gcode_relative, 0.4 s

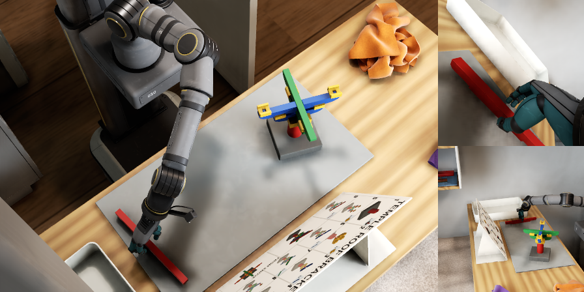R 527 -299 878, 0 0 -100, 12 -99 0, 31, tips 13 18 104, 17 61 105, 3 63 105. Camera 1000 -398 2268, -37 26 -89, 62 78 -3

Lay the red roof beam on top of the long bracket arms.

G91 G1 X0.1 Y0.2 Z-5.2 A0.0 B0.0 C0.0 S32.5
M100 (thumb) -1.2 -10.0 2.0
M100 (index) 0.0 6.2 0.8
M100 (middle) -0.2 2.3 0.6
